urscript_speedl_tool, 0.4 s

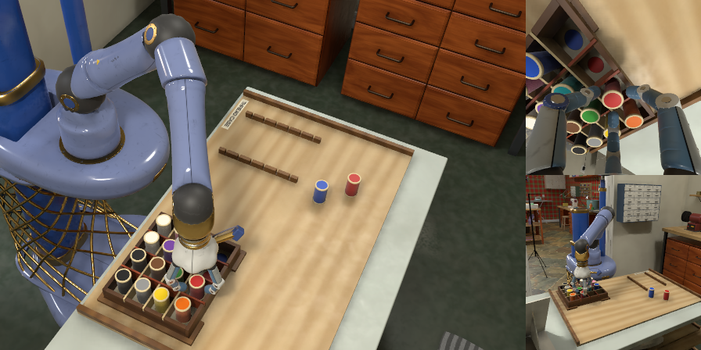R -71 1096 667, 0 100 -1, -7 -1 -100, 43, tips 0 -30 146, 26 15 146, -26 15 146. Base. Camera 1172, 4 75 66, 100 -6 0

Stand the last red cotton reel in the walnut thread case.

speedl(in_tool([0.099, -0.098, -0.073, 0.00, 0.00, 0.00]), a=5)
rq_move(177)
set_thumb([0.000, 0.000, 0.000])
set_index([0.000, 0.000, 0.000])
set_middle([0.000, 0.000, 0.000])
set_base([0.000, 0.000, 0.000])
